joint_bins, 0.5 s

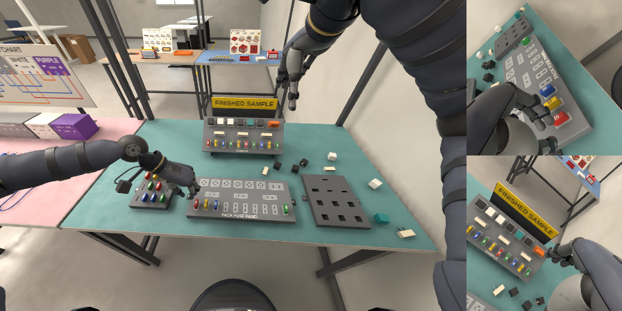R joints 105 34 -60 106 -104 111 -115, 494 -123 399, 0 0 -100, 100 0 0, 96, tips 15 -12 123, 21 106 124, 4 106 125, -13 107 122, -28 104 102. L joints 90 61 -102 117 112 -52 -49, 413 160 84, 1 0 -100, 5 100 0, 13, tips 15 -33 124, 23 -61 125, 7 -61 125, -10 -40 65, -21 -39 59. Torso joints 690. Base. Head 0 45. Camera 132 0 554, 71 0 -71, 0 -100 0

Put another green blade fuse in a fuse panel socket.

128 128 128 128 128 128 128 255 128 128 128 128 128 128 128 128 128 128 128 128 128 128 128 116 158 138 104 149 103 73 33 128 128 128 128 128 128 128 128 128 128 128 128 128 128 128 128 128 128 128 128 128
